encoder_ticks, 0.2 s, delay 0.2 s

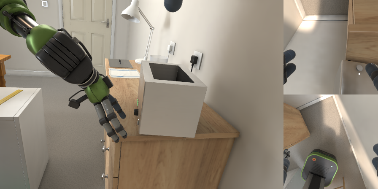R joints -22 43 69 43 -107 97, 638 80 358, 8 4 -100, 47 -88 0, 126, tips 0 -75 146, 12 74 147, -12 74 147. L joints -5 -16 92 -48 -82 -25, 418 316 58, 53 27 -80, -57 82 -10, 110, tips 0 64 146, 12 -63 147, -12 -63 147. Torso joints 792. Camera 692 -43 333, -48 79 -37, 83 55 11
1800,2540,2836,2532,827,3148,126,0,-75,146,12,74,147,-12,74,147,1987,1869,3096,1504,1113,1760,110,0,64,146,12,-63,147,-12,-63,147,792

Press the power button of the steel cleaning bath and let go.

1800,2541,2832,2532,828,3147,126,0,-75,146,12,74,147,-12,74,147,1930,1810,3215,1517,1031,1754,110,0,64,146,12,-63,147,-12,-63,147,792
